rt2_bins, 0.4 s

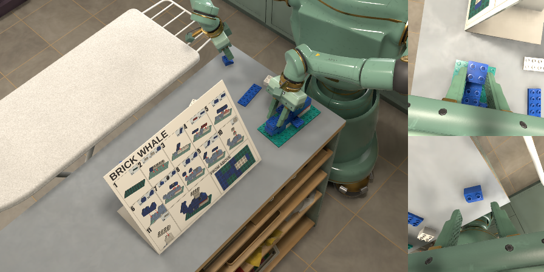R 313 -331 897, -25 18 -95, -58 -81 0, 48. L 499 -43 925, 42 -11 -90, -28 -96 -2, 30. Base. Camera 1298 337 2179, -42 -36 -83, -54 84 -8

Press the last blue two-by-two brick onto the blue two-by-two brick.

0 128 128 128 128 128 128 143 127 126 127 128 128 127 207 128 128 128
